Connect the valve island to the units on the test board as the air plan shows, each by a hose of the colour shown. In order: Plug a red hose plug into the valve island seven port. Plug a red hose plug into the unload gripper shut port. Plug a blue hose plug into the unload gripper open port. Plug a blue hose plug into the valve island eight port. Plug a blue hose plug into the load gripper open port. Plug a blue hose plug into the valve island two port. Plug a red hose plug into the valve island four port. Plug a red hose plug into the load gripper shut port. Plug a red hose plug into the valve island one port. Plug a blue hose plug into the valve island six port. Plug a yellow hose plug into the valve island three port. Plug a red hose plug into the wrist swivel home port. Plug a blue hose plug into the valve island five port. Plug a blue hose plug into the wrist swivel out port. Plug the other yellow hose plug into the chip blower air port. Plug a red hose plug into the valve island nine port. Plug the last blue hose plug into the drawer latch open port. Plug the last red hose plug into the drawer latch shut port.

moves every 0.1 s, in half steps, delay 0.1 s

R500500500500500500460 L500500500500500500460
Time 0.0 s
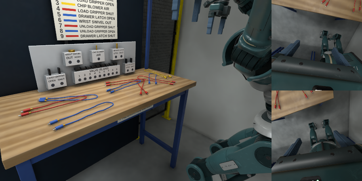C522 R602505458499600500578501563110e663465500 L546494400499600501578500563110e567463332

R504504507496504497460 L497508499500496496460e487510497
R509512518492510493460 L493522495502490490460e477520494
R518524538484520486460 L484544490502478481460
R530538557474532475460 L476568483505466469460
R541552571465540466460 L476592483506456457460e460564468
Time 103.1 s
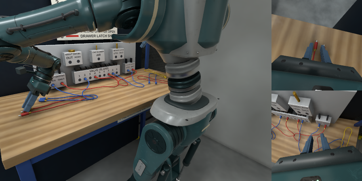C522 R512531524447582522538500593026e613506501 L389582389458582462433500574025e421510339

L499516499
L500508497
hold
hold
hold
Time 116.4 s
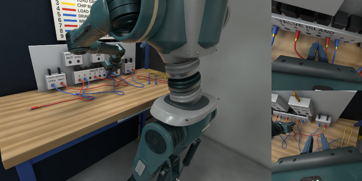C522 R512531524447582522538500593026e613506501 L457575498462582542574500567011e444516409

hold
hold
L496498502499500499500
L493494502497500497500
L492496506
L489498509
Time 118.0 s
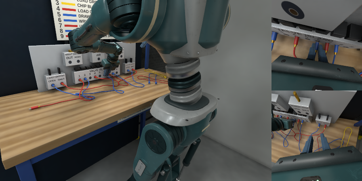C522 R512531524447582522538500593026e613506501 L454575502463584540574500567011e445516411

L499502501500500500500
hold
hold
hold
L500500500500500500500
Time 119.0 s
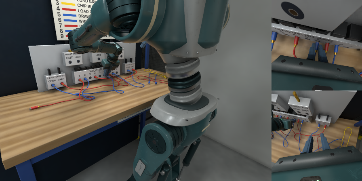C522 R512531524447582522538500593026e613506501 L454575502464584540574500567011e445516410

hold
hold
L500502500
L496506504
L492508506501500501500
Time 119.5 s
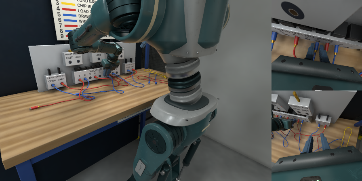C522 R512531524447582522538500593026e613506501 L453575502464584540574500567018e445516410

hold
hold
L500500500500500500482
hold
hold
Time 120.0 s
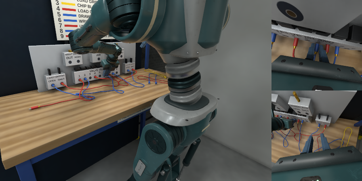C522 R512531524447582522538500593026e613506501 L453576503463584541574500567012e446516411

hold
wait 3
L494500503
L487500505
L481500509
L475500513
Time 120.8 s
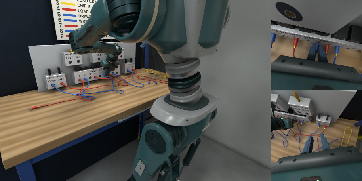C522 R512531524447582522538500593026e613506501 L453576503464584540574500567011e446516411

L472500513
L471500514
L481500509
L496502502
L501502499
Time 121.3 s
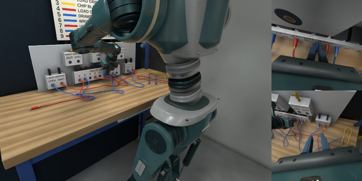C522 R512530524447582522538500593026e613506501 L452576503465585539575500567011e446516411

hold
hold
hold
hold
L501502499
hold
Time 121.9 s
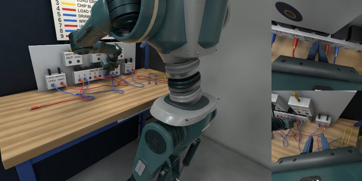C522 R512531524447582522538500593026e613506501 L452576503463583541574500567011e446517411

hold
hold
L507504493503500503500
L513506485506500505500
L511504488504500504500
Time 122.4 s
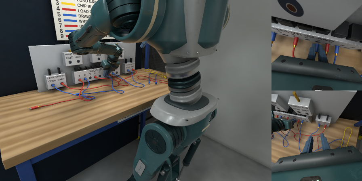C522 R512531524447582522538500593026e613506501 L454576502461582542574500567011e446517410

L501500501
L492498509501500501500
L488498513
L484498515503500503500
L480498517
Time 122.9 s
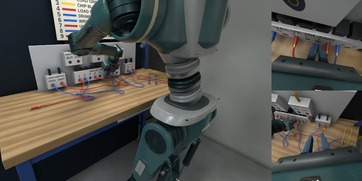C522 R512531524447582522538500593026e613506501 L453576502460581544574500567011e445518410

L473502518503500503500
L468500520504498504500e502492507
L471500520
L477502514
L488502508500500503500
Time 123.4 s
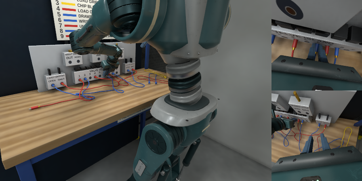C522 R513530523447582522538500593026e613506501 L452576504460580544574500567011e446517411

L499504501497500500500
L500504500
L500504500
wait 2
L500504500500500500510
L500504500499500499509
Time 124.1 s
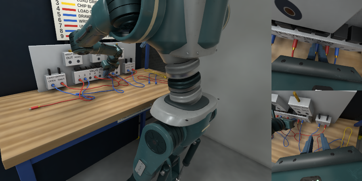C522 R512531524447582522538500593026e613506501 L452576504460581543574501567011e446517411

hold
hold
L501496499501498499500
L505488494501496499500
L509476487500492500500
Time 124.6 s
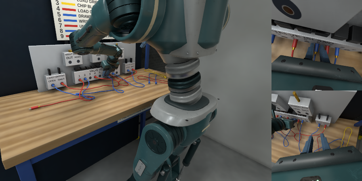C522 R512531524447582522538500593026e613506501 L452576503460581543574500567020e446517411

L510462477497484500500
L508452459496474496500
L501446436494462492500e477478487
L489454414491452486500e469482477
L478468393489442479500
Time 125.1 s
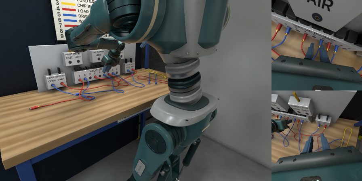C522 R512531524447582522538500593026e613506501 L454566494456584533559500581020e442513409

L470484378489434474500
L467502376490430472500
L467520378493432472500
L472538388497436476500e466532415
L477550409499442480500
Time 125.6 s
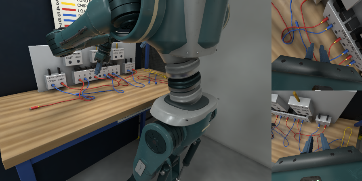C522 R512531524447582522538500593026e613506501 L446563463468595503505499600020e432518393

L484556437499454486500
L491548462500468492500
L496534483500480497500
L498520496500490500500
L500510500500496500500
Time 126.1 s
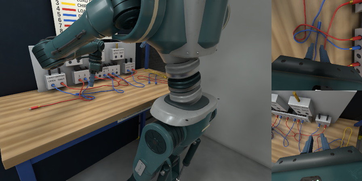C522 R512531524447582522538500593026e613506501 L442575448481598493467500594020e429525380

hold
hold
L500500500
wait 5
L499498501
hold
hold
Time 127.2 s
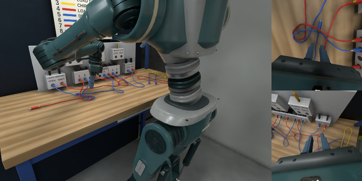C522 R512531524447582522538500593026e613506501 L442576449481598493466500594020e430525380

hold
L499508499
L497518497
L497530497
L497536497
L497534497
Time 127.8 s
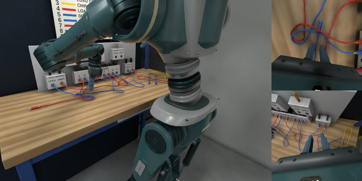C522 R512531524447582522538500593026e613506501 L441581448481598493465500594020e430527379

L497528497
L499518499
L500508500
L500508500
L500508500500500500500
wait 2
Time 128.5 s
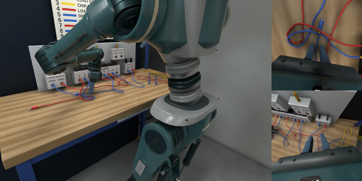C522 R512531524447582522538500593026e613506501 L440585448480598493466499594019e431529378

L500508500500500500480
hold
hold
hold
hold
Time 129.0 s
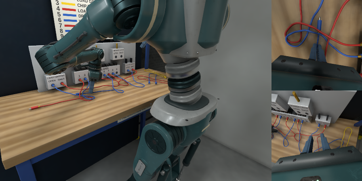C522 R512531524447582522538500593026e613506501 L440585449480598495466498594004e431529379

hold
L504506496
L507502495
L514496496
L524486503499502499500
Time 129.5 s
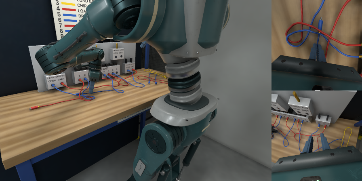C522 R512531524447582522538500593026e613506501 L441585448480598494465499594004e431529379

L533474508499506499500
L544466511499510499500e502490521
L556470510500514500500e505492524
L566482508500520500500
L570500507500522500500
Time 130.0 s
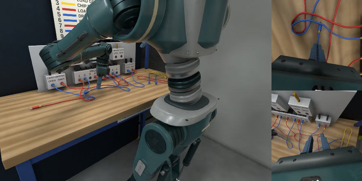C522 R512531524447582522538500593026e613506501 L453579450480598495474499597004e432528383

L570516507500520500500
L561528507500514500500
L546530506
L530526503
L517516502
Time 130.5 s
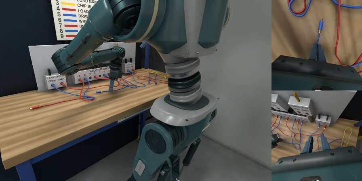C522 R512531524447582522538500593026e613506501 L468584452479598498486500599004e439532389

L507508501
L503504500
L500502500
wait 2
L500502500500502500522
hold
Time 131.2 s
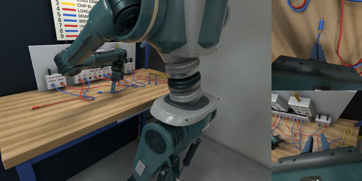C522 R512531524447582522538500593026e613506501 L470585452479598498486499599004e440533390

hold
hold
hold
hold
L499496501500498500500
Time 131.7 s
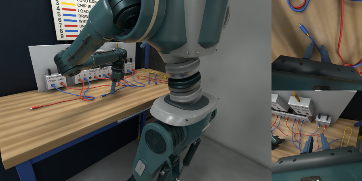C522 R512531524447582522538500593026e613506501 L470585452479598498487500599025e440533389

L500484503
L503470503e493486507
L504458501e488476511
L504456501e485470513
L504464501e486472512
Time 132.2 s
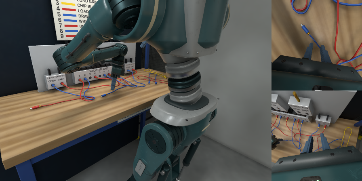C522 R512531524447582522538500593026e613506501 L471578452479598498487499599026e439531391

L503478500500498500500e490480508
L500490500
hold
hold
hold
R504504501497492494500 L490492496500508503500e487482496
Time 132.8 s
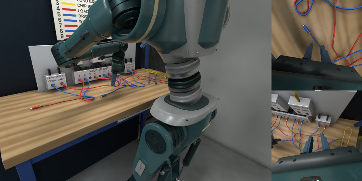C522 R512531524447582522538500593026e613506501 L471574452479598498486499599026e437526393

R510508501495484487500 L474482493500518503500e473460494
R519516503495472479500 L451466485499532507500e459452476
R527526506493462469500 L432454476501544511500e453450457
R534532507494450462500 L416440470501556514500e444442433
R538534505498442458500 L405432468502564515500e443434414
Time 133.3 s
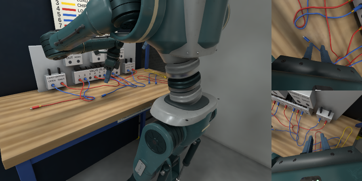C522 R516534525457590509519500598026e609506502 L462567449473596504509499600026e429517388

R543536506502436459500 L401430467505566515500e450434392
R544538508507434463500 L399432465508566515500e461442373
R547540508508430470500 L401432467509566514500e476454360
R547542508510428477500 L405434468510566512500
R549544509508428485500 L408436470512562511500
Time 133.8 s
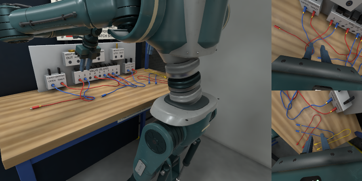C522 R527544526491599496460500591026e602507505 L435549440468590529565499576026e417501357

R550546508503426494500 L412440472513560509500
R548544506494426503500 L425448475513552506500
R547544508488426508500 L440458480510542504500
R546542509478428510500 L460470488507528504500
R546542509469430510500 L474482493506516503500
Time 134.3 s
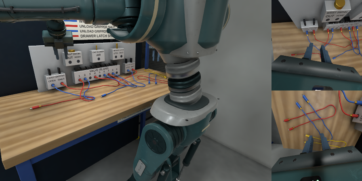C522 R539555528498600494414501551026e611506502 L415534433479584551592500538026e421493329

R544540508464434507500 L487494496503508500500
R541538505460436502500
R538538505459438498500 L500500500
R534540504462440495500
R528542499470448492500e438516514 L500500500
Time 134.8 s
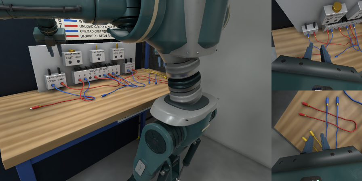C522 R552568530507591459401501485026e605511503 L410531432484582555596500528026e423492326

R521538498478458491500e450506511
R514530496488472495500e471502506
R507522495496484499500
R503512497500492500500
R501506499
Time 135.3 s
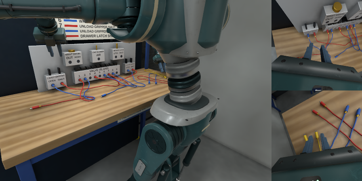C522 R557577530527582449412500453026e594514505 L410531432484582555596500528026e423492326

hold
hold
hold
R501508499503498500500
R506516497506498503500
R507524495507500504500
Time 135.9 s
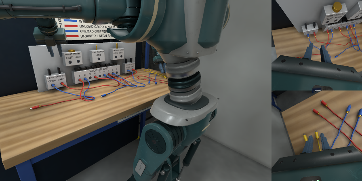C522 R558578529528582451413500451026e594514505 L410531432484582555596500528026e423492326

R507530493507500504500
R507530493
R505524494503500503500
R503516497
R501508499
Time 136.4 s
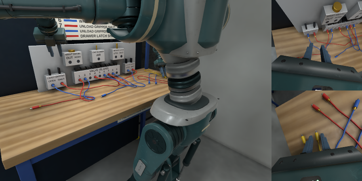C522 R559585528526585455413500451026e598516503 L410531432484582555596500528026e423492326

hold
hold
hold
R500500500500500500474
hold
hold
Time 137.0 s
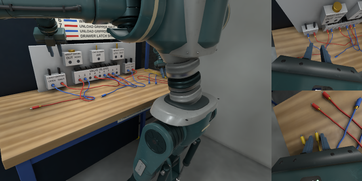C522 R560586528526586455413500451022e598516503 L410531432484582555596500528026e423492326

hold
hold
hold
R499494501
R500486503500502500500
